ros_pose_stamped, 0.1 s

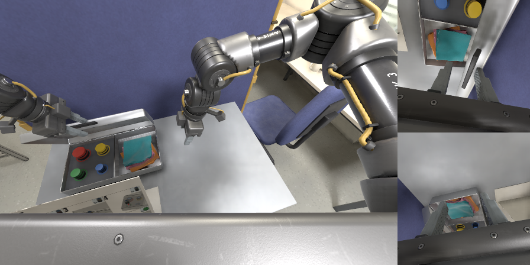R 420 46 224, 3 27 -96, -97 -21 -9, 60. L 416 391 271, 28 -19 -94, 93 29 21, 40. Base. Head 0 56. Camera 117 -2 681, 56 0 -83, 0 -100 0
right_pose: {position: {x: 0.4200, y: 0.0464, z: 0.2237}, orientation: {x: -0.773, y: 0.619, z: 0.072, w: 0.117}}
right_gripper: {position: 0.0598}
left_pose: {position: {x: 0.4161, y: 0.3907, z: 0.2713}, orientation: {x: 0.598, y: 0.783, z: 0.006, w: 0.171}}
left_gripper: {position: 0.0403}
base: {forward: 0.0000, left: 0.0000, turn_left: 0.000}
head: {pan: -0.002, tilt: 0.981}

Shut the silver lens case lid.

right_pose: {position: {x: 0.4226, y: 0.0477, z: 0.2225}, orientation: {x: -0.773, y: 0.619, z: 0.073, w: 0.115}}
left_pose: {position: {x: 0.4100, y: 0.3890, z: 0.2563}, orientation: {x: 0.596, y: 0.786, z: -0.009, w: 0.163}}
left_gripper: {position: 0.0410}
base: {forward: 0.0001, left: 0.0000, turn_left: -0.001}
